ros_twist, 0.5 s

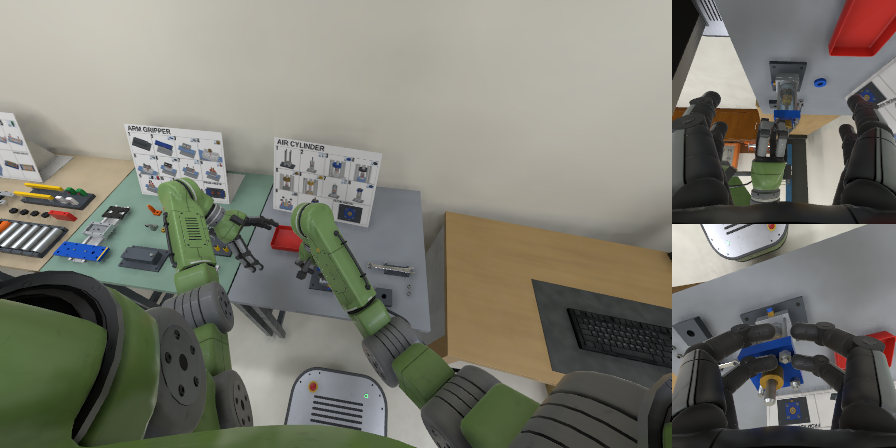R 417 110 151, 0 0 -100, 26 96 0, 13, tips 18 -15 131, 18 14 130, -18 15 131, -18 -15 130. L 449 281 201, 0 -65 -76, 100 0 0, 126, tips 18 74 147, 18 -74 147, -18 -74 147, -18 74 147. Base. Camera 106 13 835, 58 8 -81, 14 -99 0

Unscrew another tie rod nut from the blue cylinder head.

right_twist: {linear: {x: 0.005, y: 0.011, z: 0.000}, angular: {x: -0.01, y: 0.01, z: -0.67}}
right_gripper: {position: 0.015}
right_thumb: {thumb_x: 0.000, thumb_y: 0.000, thumb_z: 0.000}
right_index: {index_x: 0.000, index_y: 0.000, index_z: 0.000}
right_middle: {middle_x: 0.000, middle_y: -0.002, middle_z: 0.000}
right_ring: {ring_x: 0.000, ring_y: 0.000, ring_z: 0.000}
left_twist: {linear: {x: 0.000, y: 0.000, z: 0.000}, angular: {x: 0.00, y: 0.00, z: 0.00}}
left_gripper: {position: 0.126}
left_thumb: {thumb_x: 0.000, thumb_y: 0.000, thumb_z: 0.000}
left_index: {index_x: 0.000, index_y: 0.000, index_z: 0.000}
left_middle: {middle_x: 0.000, middle_y: 0.000, middle_z: 0.000}
left_ring: {ring_x: 0.000, ring_y: 0.000, ring_z: 0.000}
cmd_vel: {linear: {x: 0.000, y: 0.000}, angular: {z: 0.000}}
